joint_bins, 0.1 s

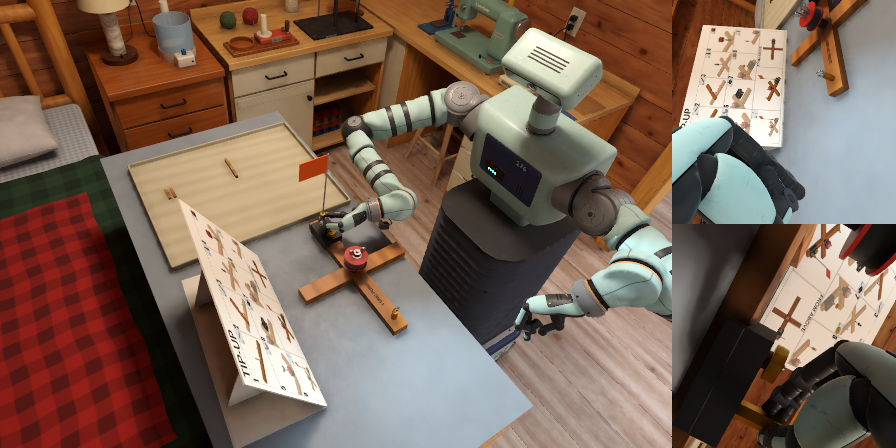R joints 74 43 -72 115 40 -133 72, 577 -167 66, 51 -81 -30, 86 49 13, 6, tips 10 26 104, 18 44 105, 7 46 104. L joints 26 90 17 115 123 -90 5, 468 368 202, 26 22 -94, -64 77 0, 0, tips 18 -37 68, 15 -40 105, 5 -37 63. Torso joints 179. Base. Camera 1017 494 913, -40 -55 -74, -85 52 7

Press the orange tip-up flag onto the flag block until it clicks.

128 128 129 129 129 127 128 0 128 128 128 128 128 128 128 128 128 128 128 129 128 128 128 128 0 128 128 128 128 128 128 128 128 128 128 128 128 128
